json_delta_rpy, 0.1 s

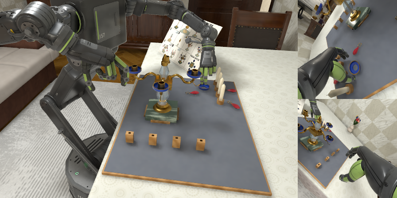R 372 -362 305, 14 11 -98, 77 61 18, 70, tips 15 4 124, 24 89 125, 6 89 125, -10 40 66, -21 39 60. L 478 255 69, 13 4 -99, -25 97 0, 68, tips 15 -5 124, 23 -88 125, 6 -89 125, -10 -40 66, -21 -39 59. Base. Camera 739 -794 616, -41 74 -54, 87 49 1

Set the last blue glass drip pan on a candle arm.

{"left": {"position": {"x": -0.2, "y": -0.6, "z": -1.7}}}
